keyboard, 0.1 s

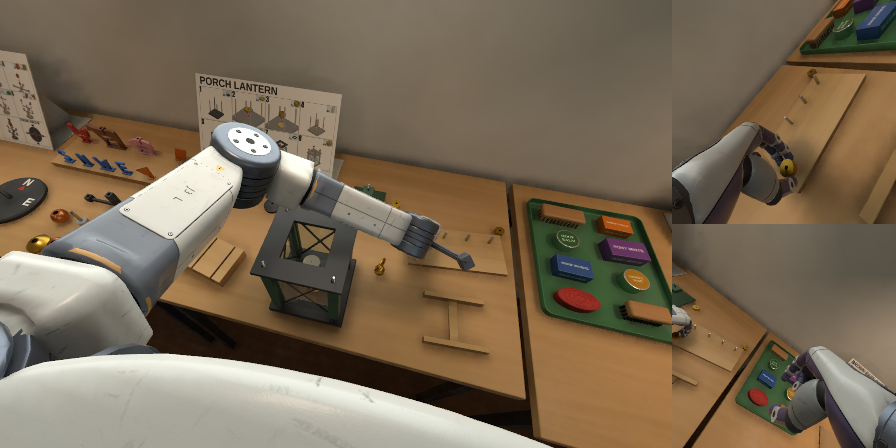R 482 347 187, 0 100 0, 26 0 97, 22, tips 15 21 124, 15 73 125, 6 43 74, -10 40 66, -21 40 59. L 214 649 370, 0 100 0, -56 0 -83, 18, tips 15 -28 124, 24 -61 126, 6 -61 125, -10 -40 64, -21 -39 58. Base. Head 14 55. Camera 1454, 0 82 57, 100 0 0

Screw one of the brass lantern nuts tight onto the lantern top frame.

R> x1 L> r1 x15 index 0 2 0 ring 0 0 -2
